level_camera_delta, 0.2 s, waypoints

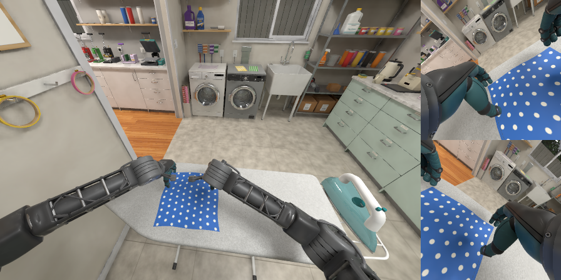R 10 556 359, 0 100 0, 5 0 100, 64, tips 15 8 124, 21 87 126, 4 86 125, -12 87 122. L -181 555 369, 0 100 0, -6 0 -100, 63, tips 15 -8 124, 21 -86 125, 4 -86 125, -12 -86 121. Base. Head -6 41. Camera 1505, 0 66 75, 100 0 0

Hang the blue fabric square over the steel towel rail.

R498531500500503500501t500500500m500500500r500500500 L499530507500504500501t500500500i500500500m500500500r500500500 B500500500 E499500
